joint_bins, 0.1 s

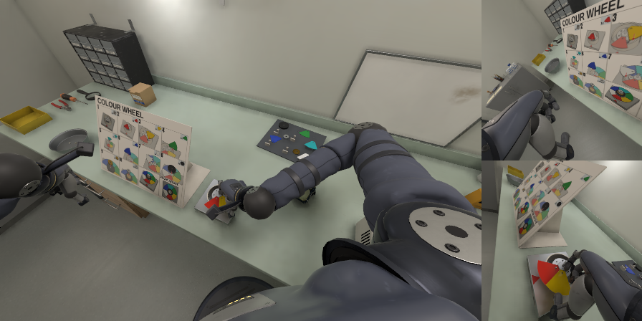R joints 66 46 -106 137 10 -79 109, 395 -95 52, 8 21 -97, 100 -3 8, 30, tips 16 16 107, 16 79 108, 6 44 66, -10 42 58, -22 41 53. L joints 53 53 -49 122 39 -98 70, 520 259 179, 0 0 -100, -94 -34 0, 30, tips 16 -16 107, 16 -78 107, 6 -43 74, -10 -40 66, -21 -39 60. Torso joints 696. Head -24 50. Camera 121 -31 603, 59 -26 -77, -41 -91 0

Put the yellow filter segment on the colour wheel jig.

129 128 129 129 129 127 128 81 128 128 128 128 128 128 128 128 128 128 128 128 128 128 128 128 128 128 128 128 128 128 81 128 128 128 128 128 128 128 128 128 128 128 128 128 128 128 128 128 128
